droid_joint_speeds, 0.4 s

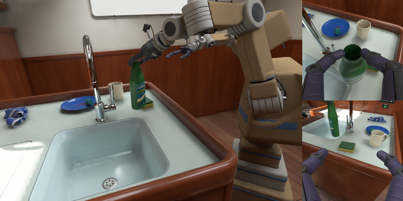R joints 145 33 -119 101 -1 15 -144, 490 0 214, 38 89 -27, 92 -39 0, 90, tips 0 -54 146, 0 53 146. L joints 170 -3 122 91 75 13 -93, 515 374 243, 82 -26 -50, -30 -95 1, 27, tips 0 22 146, 0 -22 146. Torso joints 295. Camera 129 971 353, 45 -82 -36, -88 -46 -5

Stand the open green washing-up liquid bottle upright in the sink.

[0.00, 0.00, 0.00, 0.00, 0.00, 0.00, 0.00, 0.28, 0.000, 0.000, 0.000, 0.000, 0.000, 0.000, -0.02, 0.19, -0.19, -0.04, -0.18, 0.01, -0.03, 0.90, 0.000, 0.000, 0.000, 0.000, 0.000, 0.000, 0.001]
